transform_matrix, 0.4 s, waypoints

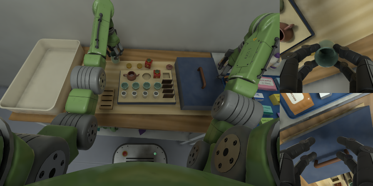R 487 -421 162, 0 0 -100, -92 40 0, 44, tips 18 -30 147, 18 30 147, -18 30 147, -18 -30 147. L 643 150 131, 0 -1 -100, 51 86 0, 25, tips 19 21 146, 18 -20 146, -18 -20 146, -18 20 146. Base. Head 0 62. Camera 99 0 682, 47 0 -88, 0 -100 0
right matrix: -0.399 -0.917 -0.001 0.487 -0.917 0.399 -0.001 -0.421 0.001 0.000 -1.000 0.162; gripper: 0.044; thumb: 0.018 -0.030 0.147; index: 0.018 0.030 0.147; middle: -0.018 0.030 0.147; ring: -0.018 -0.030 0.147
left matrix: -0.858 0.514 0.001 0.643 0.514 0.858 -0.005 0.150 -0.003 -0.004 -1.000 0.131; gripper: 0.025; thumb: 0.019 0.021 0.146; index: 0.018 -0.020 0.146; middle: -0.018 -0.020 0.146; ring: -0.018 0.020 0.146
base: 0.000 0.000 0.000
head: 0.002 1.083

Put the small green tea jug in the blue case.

right matrix: -0.399 -0.917 -0.001 0.487 -0.917 0.399 0.000 -0.421 0.000 0.000 -1.000 0.162; index: 0.018 0.030 0.146; middle: -0.018 0.030 0.146
left matrix: -0.702 0.712 -0.010 0.610 0.712 0.702 -0.002 0.081 0.005 -0.008 -1.000 0.144; gripper: 0.009; thumb: 0.019 0.016 0.144; index: 0.018 -0.014 0.144; middle: -0.018 -0.014 0.144; ring: -0.018 0.015 0.145
